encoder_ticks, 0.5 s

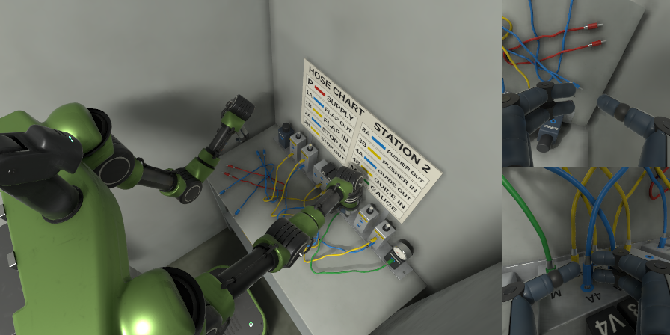R joints -14 47 32 -15 -82 -79, 690 -39 89, -4 42 -91, -8 91 42, 12, tips 0 -15 129, 12 14 131, -12 14 131. L joints 14 16 102 -44 -112 -108, 515 400 207, 0 0 -100, -26 97 0, 24, tips 0 21 130, 12 -20 131, -12 -20 131. Torso joints 732. Base. Camera 212 -380 1277, 22 48 -85, 83 -54 -10
1888,2581,2415,1875,1117,1154,12,0,-15,129,12,14,131,-12,14,131,2205,2235,3204,1551,776,820,24,0,21,130,12,-20,131,-12,-20,131,732,0,0,2048

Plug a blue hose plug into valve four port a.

1887,2574,2430,1875,1109,1153,13,0,-15,130,12,14,131,-12,14,131,2205,2236,3203,1551,776,820,24,0,21,129,12,-19,131,-12,-20,131,732,0,0,2048
